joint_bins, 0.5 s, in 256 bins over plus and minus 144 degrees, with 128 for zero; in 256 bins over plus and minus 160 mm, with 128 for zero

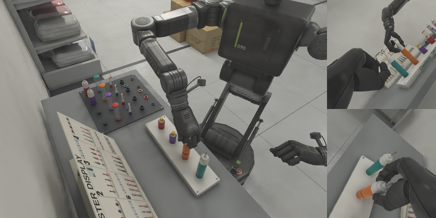R joints 88 31 -93 93 86 -48 -2, 506 -19 137, 0 -1 -100, 44 90 -1, 23, tips 15 27 124, 23 65 125, 6 65 126, -10 40 60, -21 40 54. L joints 13 82 -50 110 29 38 19, 388 250 117, 55 -57 -61, -25 58 -77, 0, tips 35 -65 102, 21 -42 64, 6 -40 64, -10 -38 59, -22 -37 55. Torso joints 278. Base. Camera 916 159 741, -57 -40 -72, -59 80 2

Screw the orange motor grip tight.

128 125 128 137 99 110 184 22 128 128 128 128 128 128 128 127 127 128 129 126 127 129 126 128 128 128 128 128 128 128 0 128 128 128 128 128 128 128 128 128 128 128 128 128 128 128 126 128 128 128
